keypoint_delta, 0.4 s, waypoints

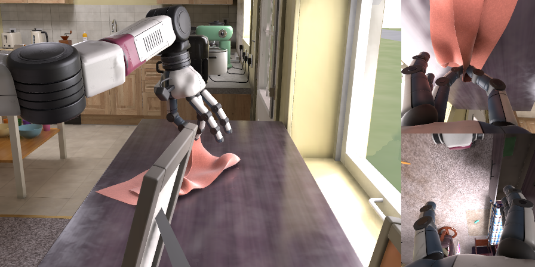R -748 153 184, 0 100 0, 100 0 -4, 126, tips 0 -75 145, 23 74 147, 0 74 147, -23 74 147. L -19 256 895, 20 98 8, -87 14 47, 0, tips 0 6 144, 23 -78 145, 0 -8 150, -23 -77 145. Camera 1382, 0 28 96, 100 -1 0

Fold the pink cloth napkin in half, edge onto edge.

R500500500 Lt500487494i500500500m500530483r500500501
